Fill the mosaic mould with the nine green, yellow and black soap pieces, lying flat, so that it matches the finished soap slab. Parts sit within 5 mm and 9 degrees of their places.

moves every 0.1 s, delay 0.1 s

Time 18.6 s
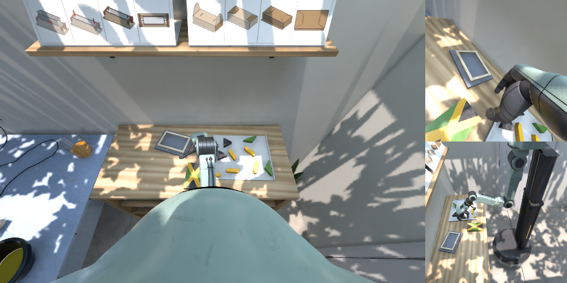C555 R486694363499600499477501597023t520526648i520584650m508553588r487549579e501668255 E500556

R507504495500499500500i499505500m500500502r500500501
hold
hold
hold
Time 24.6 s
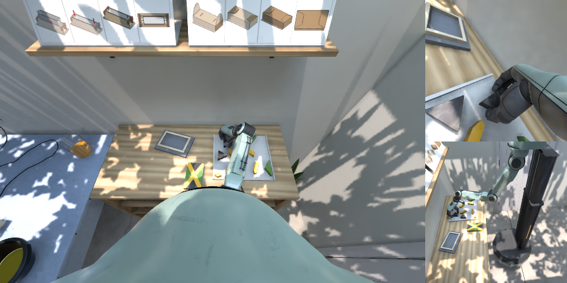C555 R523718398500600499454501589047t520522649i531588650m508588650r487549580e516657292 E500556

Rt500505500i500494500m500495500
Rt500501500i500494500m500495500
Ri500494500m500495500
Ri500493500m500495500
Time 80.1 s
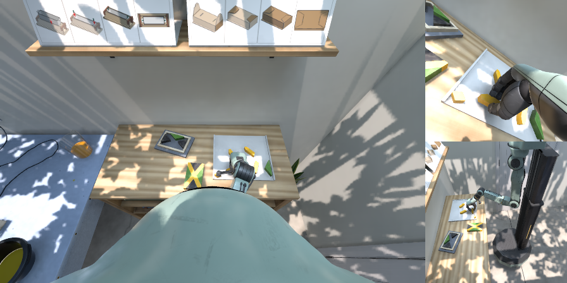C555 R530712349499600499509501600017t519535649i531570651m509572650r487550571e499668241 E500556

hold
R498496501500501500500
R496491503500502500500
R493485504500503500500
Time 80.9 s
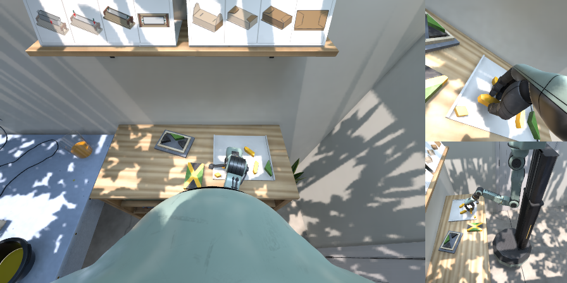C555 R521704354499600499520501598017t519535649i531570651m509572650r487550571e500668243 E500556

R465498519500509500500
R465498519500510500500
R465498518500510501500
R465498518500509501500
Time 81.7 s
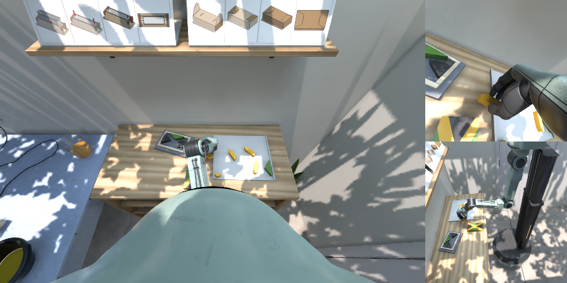C555 R490703371499600499549501587017t519535649i531570651m509572650r487550571e498667262 E500556

R465498518500509500500
R465497518500509500500
R465497519500510501500
R465498520500510501500
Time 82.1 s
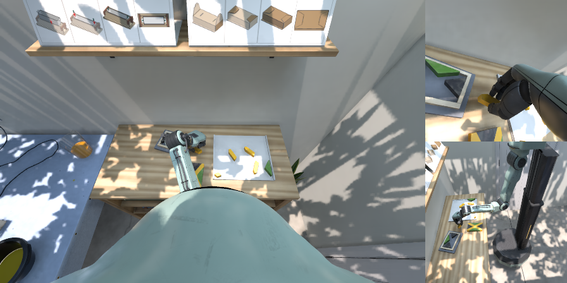C555 R474702379499600499562502579017t519535649i531570651m509572650r487550571e490664275 E500556

R465498519500510500500
R465498518500509500500t502505499i499495498m499499500
R466498517500509500500
R470501515500508500500
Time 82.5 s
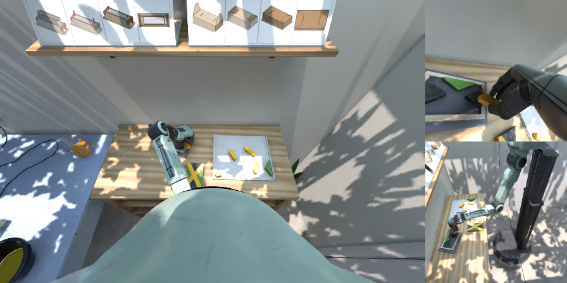C555 R458701387499600499573501569011t520538648i530566649m508572650r487550571e480657289 E500556

R476503513500508500500t499504499i500498500m500498499r500501500
R480505512500507500500
R482506511500506500500
R487507507t500501500i500499500m500499500
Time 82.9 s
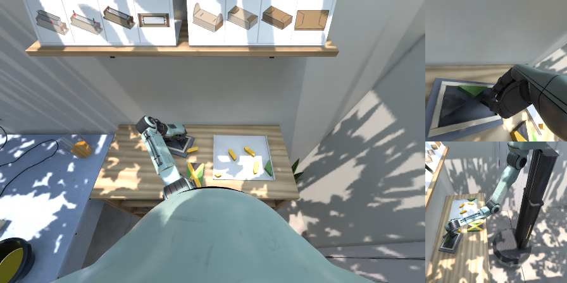C555 R449704393499600499580501560006t520542647i530564649m508570649r487550571e471649298 E500556

R493506504501501501500t500499501i501499501m500499501r500498508
R497505502t500501501i501497501m500497501
R498503501t500502501m500496500
R499501501500500500500t500504501m500495500
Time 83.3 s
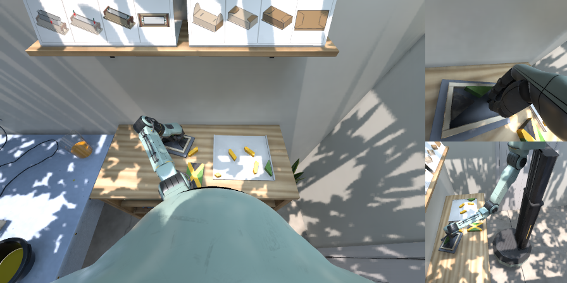C555 R446706394499600500581501559003t520542648i531562650m508567650r487548579e470648300 E500556

Rt500505500m500495500r500500501
R500500500t500505500
Rt500506500
Rt500501500m500501500
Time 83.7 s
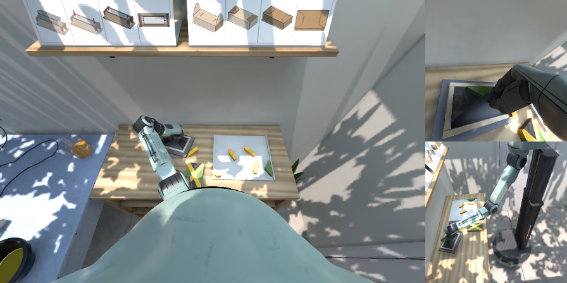C555 R446706394499600500581501559000t520548649i531561650m508562650r487548580e470648300 E500556

R502500499500497500500t500495500i500505500m500506500
R504500498500493500500t500486500i500513501m501514501
R507500497500489500500t500482500i500519500m500516500
R508500496500486500500t500485500i499515500m500515500
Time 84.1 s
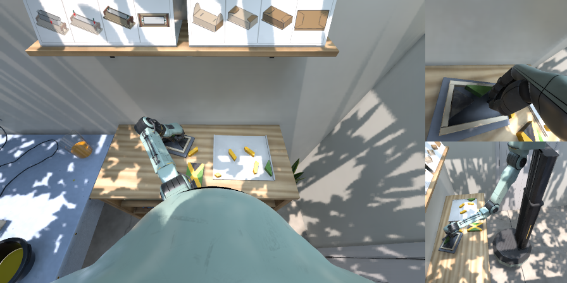C555 R448706393499600499574501567017t520537649i531573651m508575650r487548580e473651296 E500556

R509500496500484500500i500511499
R509500496500484500500m500505500
R509500496500485500500
R509500496500485501500i500501500
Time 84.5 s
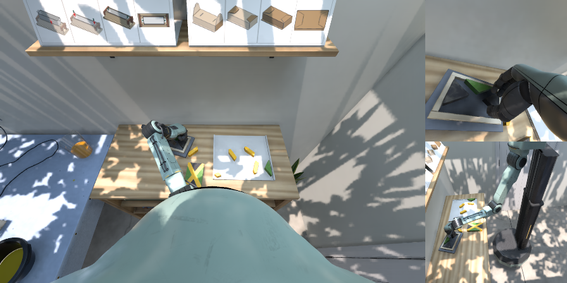C555 R452706392499600499556501583036t520528649i531583650m508584650r487548580e479656289 E500556

R508501496500484501500
R509501496501484500500
R509500496501485500500
R509500497500485500500
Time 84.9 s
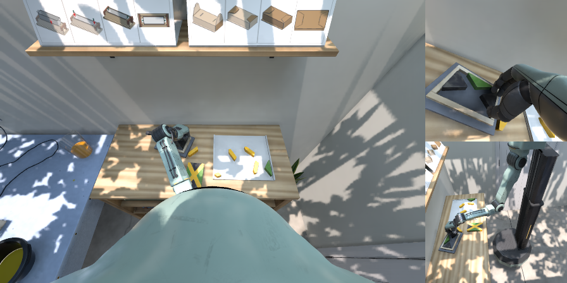C555 R456706390499600499535501594036t520528649i531584650m508584650r487548580e485660283 E500556

R508500497500485500500
R509500496500485500500
R509500496500485500500
R509500496500485501500
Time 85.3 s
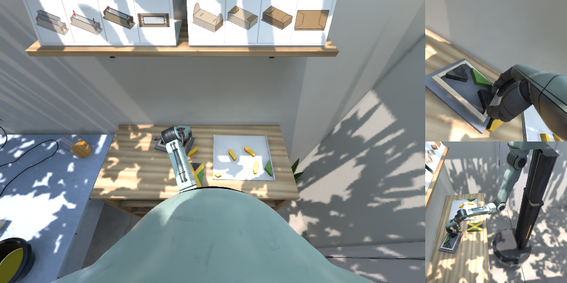C555 R460706388500600499512501599036t520528649i531584650m508584650r487548580e490663279 E500556

R509500496500484501500
R509500496500484500500
R509500496500485500500
R509500497500485500500
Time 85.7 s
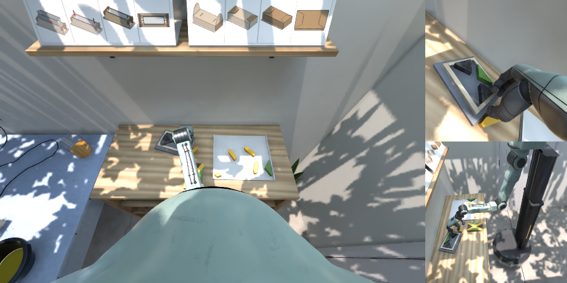C555 R464706386500600499487501599036t520528649i531584650m508584650r487548580e494664276 E500556

R509500497500485500500
R508500496500485500500
R509500496499485501500
R509500496499485501500
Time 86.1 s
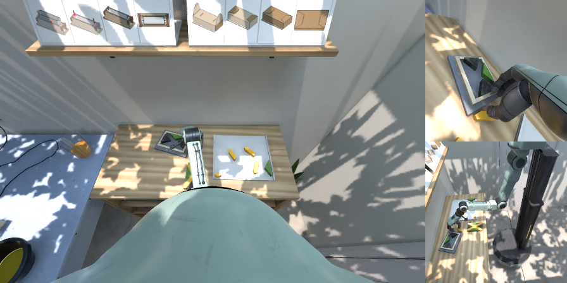C555 R468706385500600499464501593036t520528649i531584650m508584650r487548580e497664276 E500556

R509500497500484500500
R509501496500485500500
R510505496500488500500
R510509496500491500500
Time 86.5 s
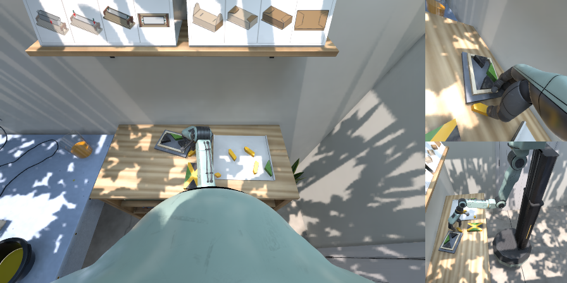C555 R472707383500600499445501583036t520528649i531584650m508584650r487548580e499664277 E500556

R509510496499494500500
R508509497499495500500
R506507498500496500500
R505505498500498500500
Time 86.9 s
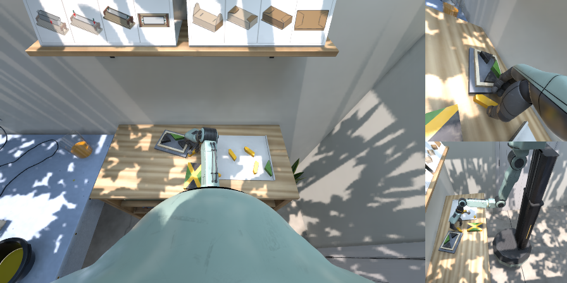C555 R476711382500600499438501578036t520528649i531584650m508584650r487548580e501664277 E500556

R503502499500499500500
hold
hold
R499502500
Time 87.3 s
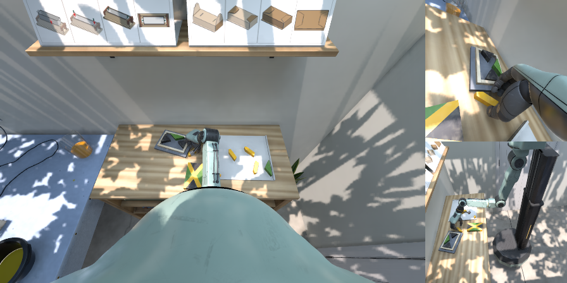C555 R476712382500600499437501578036t520528649i531584650m508584650r487548580e501664277 E500556

R499504500500499500500
R500506500
R500507501500499500500
R499506501
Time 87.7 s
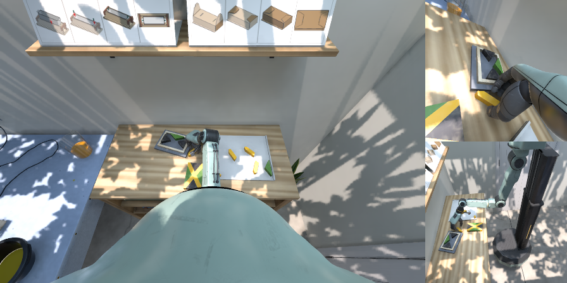C555 R476714382500600499436501577036t520528649i531584650m508584650r487548580e501664277 E500556

R499505500
R500505500
R500505500
R500503500
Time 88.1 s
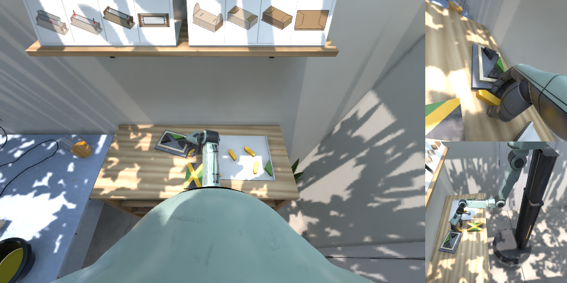C555 R476716382500600499436501577036t520528649i531584650m508584650r487548580e501664277 E500556

R500502500
hold
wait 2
Rt500505500i500496500m500496500
Rt500506500i500495500m500495500
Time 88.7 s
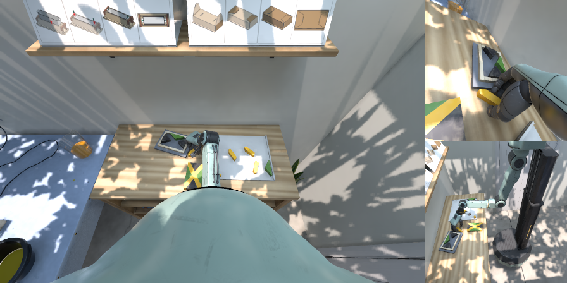C555 R476717382500600499436501577035t520529649i531583650m508583650r487548580e501664277 E500556

Rt500506500i500495500m500495500
Rt500505500i500495500m500495500
Rt500505500i500495500m500495500
Rt500505500i500495500m500495500
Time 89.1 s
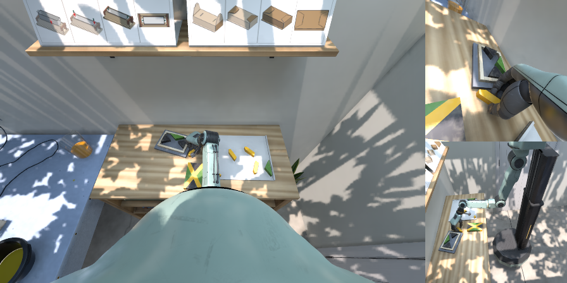C555 R476717382500600499436501577021t520536649i531576650m508577650r487548580e501664277 E500556

Rt500505500i500494500m500495500
Rt499500500i500499500m500494500
Rt500503499i499498499m500498499
Rt500508497i499497498m500498498r500500497
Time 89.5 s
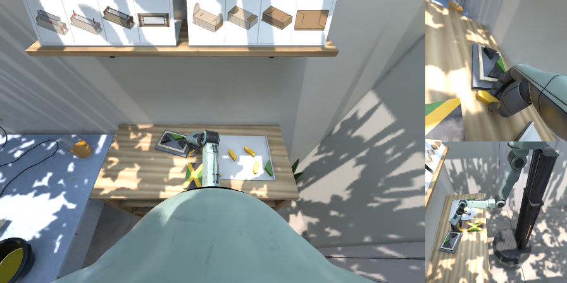C555 R476717382500600499436501577017t520537649i531574650m508573651r487548580e501664277 E500556

Rt501510497r500500496
Rt500508498m500498499
Ri500497500m500497499r500500496
Rt500504499
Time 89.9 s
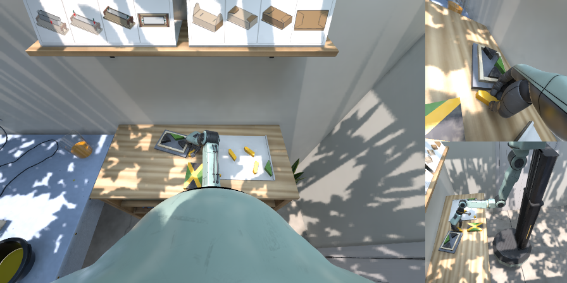C555 R476717382500600499436501577012t520541648i530573649m508573649r487548575e501664277 E500556

Rm500497499r500500497
Rr500501497
hold
hold
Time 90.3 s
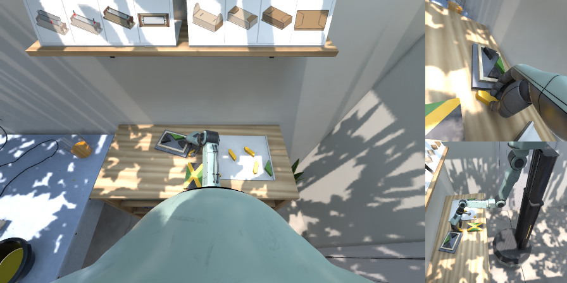C555 R476716382500600499436501577012t520541648i531572650m508572649r487549571e501664277 E500556

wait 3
Rt500502500i500499500m500499500
Rt500501500i500500501m500500501
Rt500499500i500501500m500501500
hold
Rt500499499i500502499m500502499
Rt500498500i500502500m500502500
Rt500494500i500506500m500506500
Rt500491501i500508500m500507501r500499504
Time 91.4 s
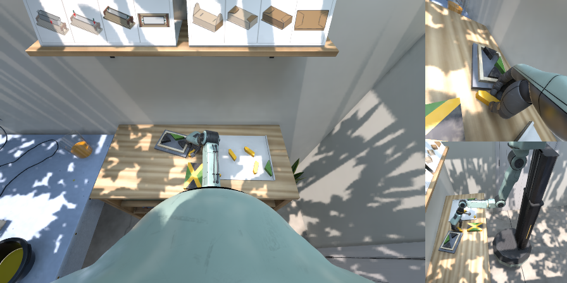C555 R476717382500600499436501577016t520539648i531575650m508574649r487549571e501664277 E500556

Rt500491501i500507500r500499506
Rt500496500i500503500r500499507
hold
Rt500501500i500499500r500500503
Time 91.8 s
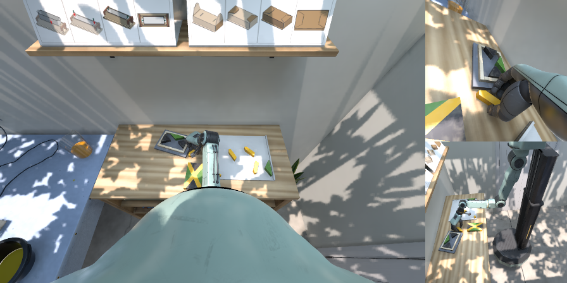C555 R476717382500600499436501577032t519530648i531582650m508581650r487548578e501664277 E500556

hold
hold
R501501499
R501502499
R501503498
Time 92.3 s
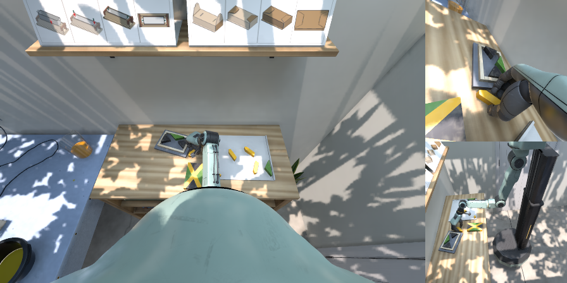C555 R476717382500600499436501577030t520531649i531581650m508581650r487548580e501664276 E500556

R501503498
hold
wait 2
Rt500503500i500497500m500496500
Rt500505500i500495500m500495500
